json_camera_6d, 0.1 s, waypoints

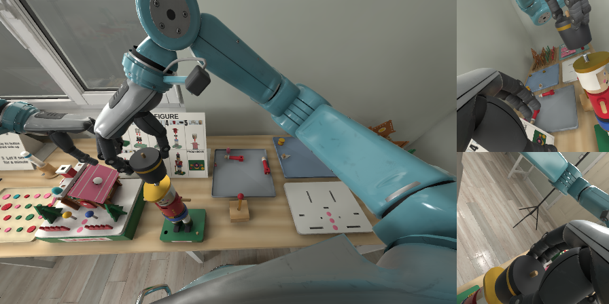R -154 13 287, 3 70 72, -90 34 -29, 47, tips 14 16 124, 24 79 126, 7 78 125. L -315 6 388, 34 71 62, -86 50 -10, 50, tips 15 -15 124, 24 -79 125, 6 -79 125. Base. Head -16 48. Camera 624, 0 -67 -74
{"right": {"position": [-0.154, 0.013, 0.287], "rotation": [0.441, 0.635, -0.635, -0.897, 0.336, -0.287], "gripper": 0.047, "thumb": [0.014, 0.016, 0.124], "index": [0.024, 0.079, 0.126], "middle": [0.007, 0.078, 0.125]}, "left": {"position": [-0.315, 0.006, 0.388], "rotation": [0.378, 0.496, -0.781, -0.862, 0.497, -0.101], "gripper": 0.050, "thumb": [0.015, -0.015, 0.124], "index": [0.024, -0.079, 0.125], "middle": [0.006, -0.079, 0.125]}, "base": [0.000, 0.000, 0.000], "head": [-0.279, 0.839]}

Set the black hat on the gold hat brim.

{"right": {"position": [-0.163, 0.025, 0.294], "rotation": [0.495, 0.616, -0.612, -0.869, 0.371, -0.329], "gripper": 0.033, "thumb": [0.017, 0.036, 0.120], "index": [0.023, 0.069, 0.124], "middle": [0.007, 0.068, 0.123]}, "left": {"position": [-0.314, 0.006, 0.387], "rotation": [0.372, 0.502, -0.781, -0.865, 0.493, -0.095], "gripper": 0.049, "thumb": [0.015, -0.014, 0.124], "index": [0.024, -0.079, 0.125], "middle": [0.006, -0.079, 0.125]}, "base": [0.000, -0.001, 0.000], "head": [-0.267, 0.832]}
